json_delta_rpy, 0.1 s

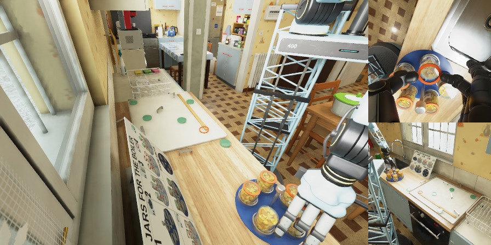R 742 65 99, 0 0 -100, 94 -33 0, 47, tips 0 -36 158, 30 96 176, 0 34 160, -30 95 176. Camera 1113 -154 589, -75 -34 -57, -43 90 2

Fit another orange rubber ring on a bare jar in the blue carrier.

{"arm": {"position": {"x": -0.1, "y": -0.1, "z": -4.3}, "grip": 0.21}}
